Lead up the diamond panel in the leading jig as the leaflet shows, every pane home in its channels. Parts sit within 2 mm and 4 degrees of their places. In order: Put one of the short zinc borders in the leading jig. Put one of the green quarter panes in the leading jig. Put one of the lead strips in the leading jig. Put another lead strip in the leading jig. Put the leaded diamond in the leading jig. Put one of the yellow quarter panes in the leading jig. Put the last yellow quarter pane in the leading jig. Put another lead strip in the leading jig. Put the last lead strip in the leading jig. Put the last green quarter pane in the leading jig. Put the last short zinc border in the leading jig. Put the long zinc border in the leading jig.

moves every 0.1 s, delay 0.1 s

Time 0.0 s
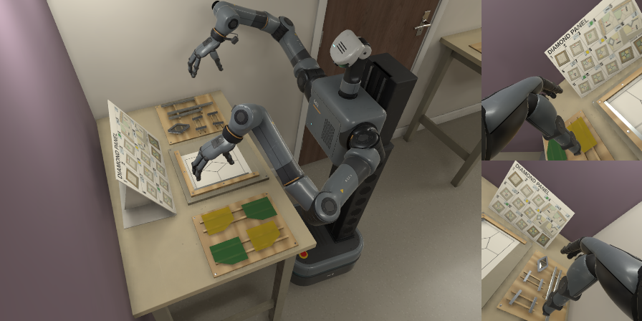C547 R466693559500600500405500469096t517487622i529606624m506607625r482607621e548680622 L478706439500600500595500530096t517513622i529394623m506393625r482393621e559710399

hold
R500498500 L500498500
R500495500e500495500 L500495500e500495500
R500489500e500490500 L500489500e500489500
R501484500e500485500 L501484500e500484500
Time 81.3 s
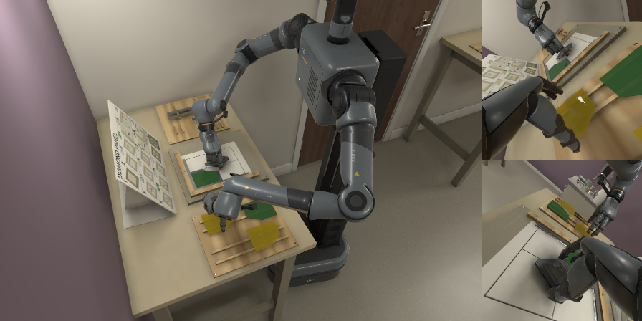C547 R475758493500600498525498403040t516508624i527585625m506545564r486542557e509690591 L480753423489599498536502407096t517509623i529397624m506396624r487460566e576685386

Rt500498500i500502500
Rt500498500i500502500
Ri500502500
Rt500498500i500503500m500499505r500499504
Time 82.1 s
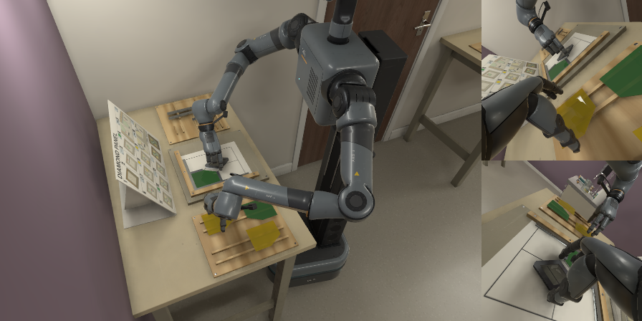C547 R475758493500600498525498403046t516504624i527589625m506544570r487540563e509690591 L480753422489599498536502407096t517509623i529397624m506396624r487460566e576685386

R502496505489500497500i500501500
R503496507486500496500m500500502
R506496507486500496500
R510497505489500497500
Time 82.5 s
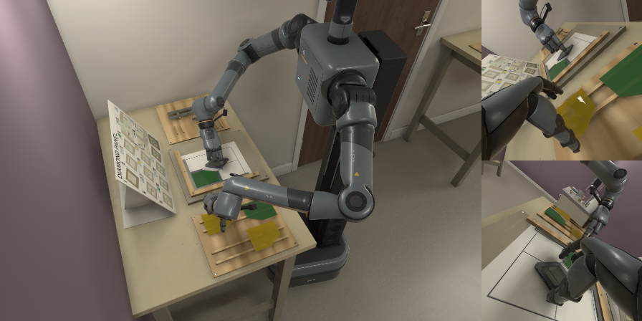C547 R476756495504598482525482405047t517503624i527590625m506544574r487540566e514692597 L480753422489599498536502407096t517509623i529397624m506396624r487460566e576685386

R515499502494500498500
R515500498
R510500492
R504501488e495500494
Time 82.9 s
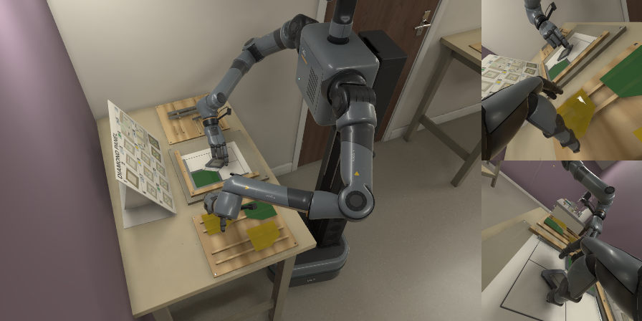C547 R481755495506597475524474407047t517503624i528590625m506544575r487540566e517693599 L480753423489599498536502407096t517509623i529397624m506396624r487460566e576685386

R498501486
R495501487
R495502489
R497502492t499500500
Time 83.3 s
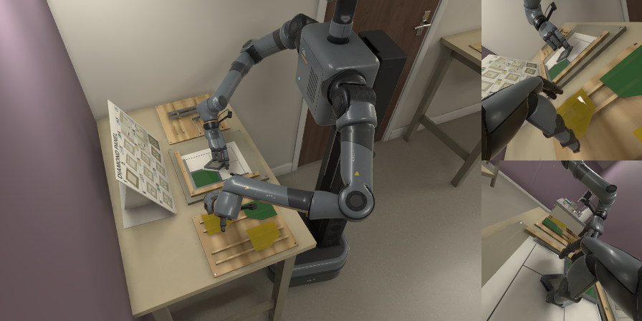C547 R481755489507597475524474406048t518502624i528590625m506544575r487540566e514694595 L480753423489599498536502407096t517509623i529397624m506396624r487460566e576685386

R498502497
R496501501t498501500
R492501504
R490501502
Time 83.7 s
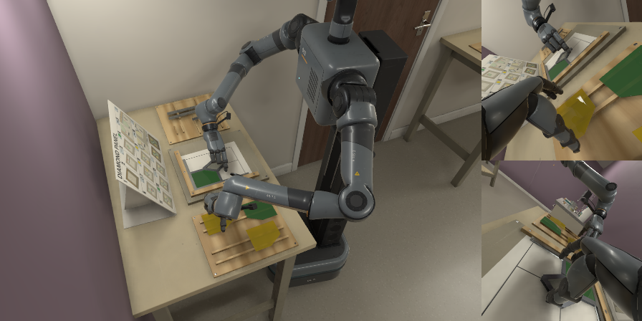C547 R479756488507597475524474406048t517502624i528590625m506544575r487540566e513694594 L480753423489599498536502407096t517509623i529397624m506396624r487460566e576685386

R491501498
R493501496
R495501496
hold
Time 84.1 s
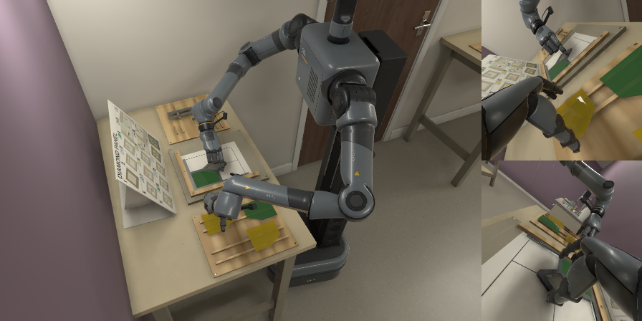C547 R476756488507597475524474406048t517502624i528590625m506544575r487540566e512694592 L480753423489599498536502407096t517509623i529397624m506396624r487460566e576685386

hold
R500500501
R501500503
R502495505
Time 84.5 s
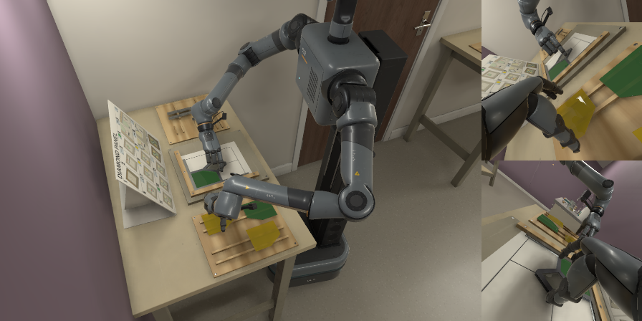C547 R476755488507597475524474406048t517502624i528590625m506544575r487540566e512694592 L480753423489599498536502407096t517509623i529397624m506396624r487460566e576685386

R503487506
R503483506
R503483504t501500500
R502487502
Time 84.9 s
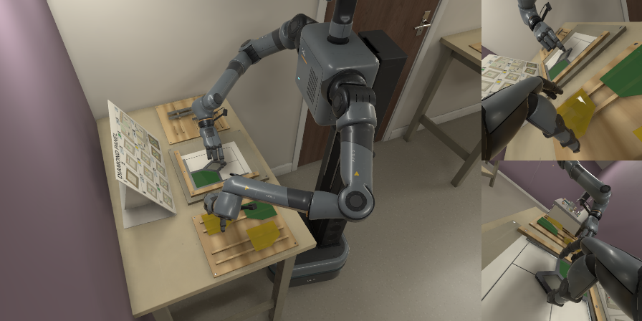C547 R477750490506597475524474407048t516502624i528590625m506544575r487540566e513691596 L480753423489599498536502407096t517509623i529397624m506396624r487460566e576685386

hold
hold
hold
R499500507500503500500t500504500i500497500
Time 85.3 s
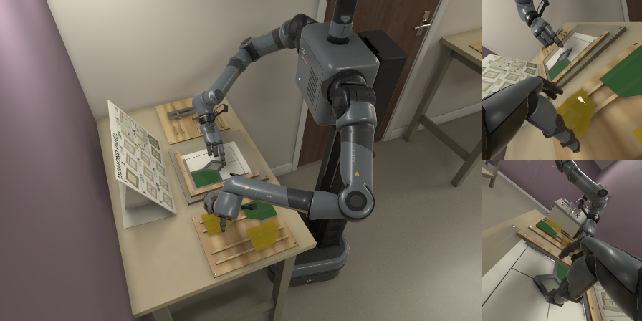C547 R477748490507597475524474407048t517503624i528590625m506544575r487540566e513691596 L480753422489599498536502407096t517509623i529397624m506396624r487460566e576685386

R499500514501507500500
R498500524502513500500t500504500i500497500
R496500534503518501500
R496500543504523501500t500508500i499492500m500500498r500500499
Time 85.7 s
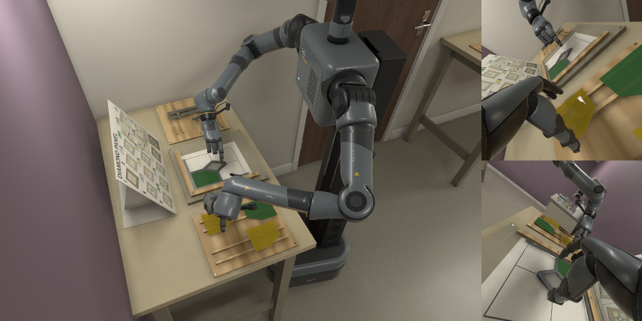C547 R476748498503597476511476404042t517506624i527587625m506544575r487540566e519688606 L480753422489599498536502407096t517509623i529397624m506396624r487460566e576685386

R495501549504526500500t500499500i500500499m500500501r500500501
R494501551504527499500t500507500i499493500m500500499r500500499
R493500550504528499500t500497500i500503500m500500501r500500501
R493500549504528499500
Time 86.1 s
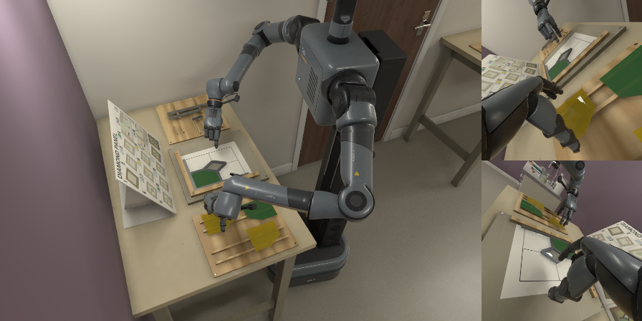C547 R474748519496598483473482405036t517510624i527582625m506544574r487540566e534680620 L480753423489599498536502407096t517509623i529397624m506396624r487460566e576685386

R493502550504528499500
R493502551504528498500
R492503552504528497500 L500501500
R492503553504528497500 L500505500
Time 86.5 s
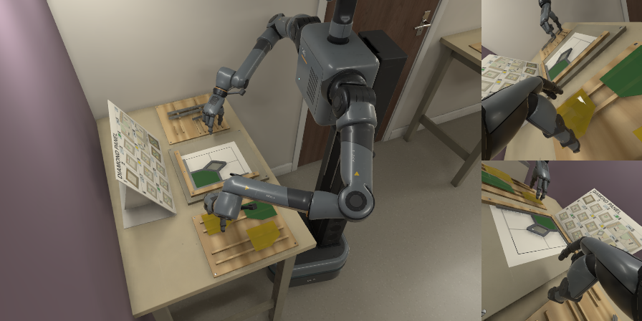C547 R471748541493599491437488424040t517507624i527586625m506544575r487540567e550678626 L480753423489599498536502407096t517509623i529397624m506396624r487460566e576685386

R492503552504528497500 L500510500
R493503549503527497500 L500515500
R494503546503526497500 L500517500
R495503538503521497500 L500514500
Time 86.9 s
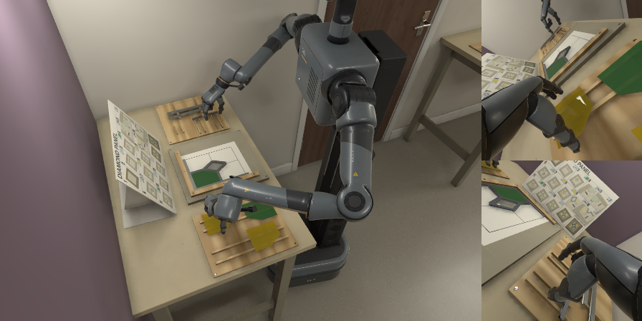C547 R469749562495600497411494454041t517507624i527586625m506544575r487540567e563680626 L480758423490599498537502407096t517509623i529397624m506396624r487460566e575688387

R495504530502516497500 L500509500
R496503520501511498500
R498502512501507499500 L500501500
R499501506 L500500500
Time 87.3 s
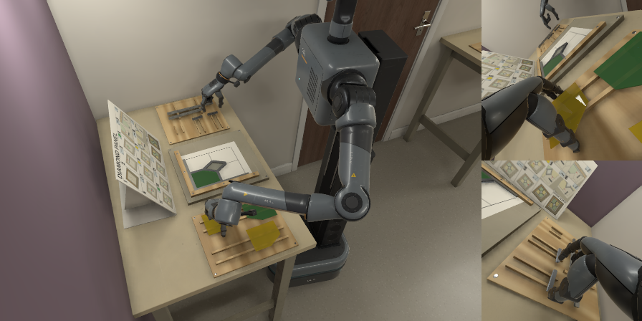C547 R467750573498600499404498474041t517507624i527586625m506544575r487540567e566682625 L480761423489599498536502407096t517509623i529397624m506396624r487460566e575689388

hold
hold
hold
Lt500495500i499507500m500505500
hold
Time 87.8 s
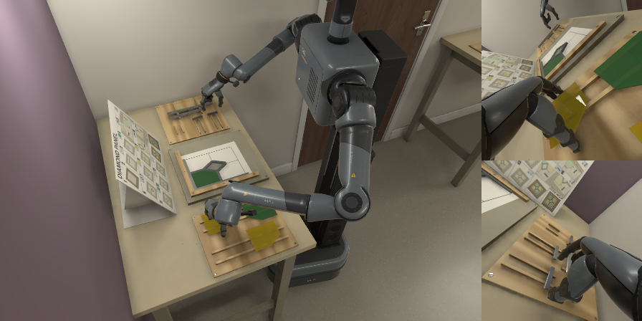C547 R467750575498600500403498475041t517507624i527586625m506544575r487540567e567682625 L480761423489599498536502407095t517509623i529399625m506397624r487460566e575689388

Lt500496501m500505500
Lt500502500i500500501m500505500
Li500500501m500505500
Lt500499501i500504501m500501500
